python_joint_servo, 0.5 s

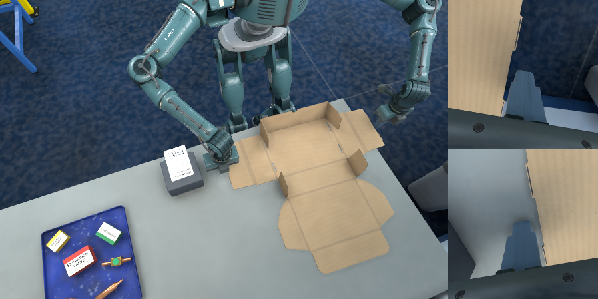R joints 67 58 -83 89 78 -77 35, 475 -341 12, 0 0 -100, 5 100 0, 0. L joints 72 48 -89 82 80 -77 32, 508 296 9, -1 0 -100, 5 100 0, 0. Torso joints 384. Base. Camera 781 -430 876, -39 13 -91, 33 94 -1
right.servo_j([1.169, 1.007, -1.453, 1.560, 1.357, -1.348, 0.617])
right.gripper.move(0.000)
left.servo_j([1.255, 0.842, -1.547, 1.433, 1.397, -1.339, 0.554])
left.gripper.move(0.000)
torso.move(0.384)
base.move(0.000, 0.000, 0.000)

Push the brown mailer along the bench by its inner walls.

right.servo_j([1.172, 0.980, -1.451, 1.573, 1.352, -1.363, 0.653])
left.servo_j([1.258, 0.819, -1.543, 1.435, 1.393, -1.350, 0.578])
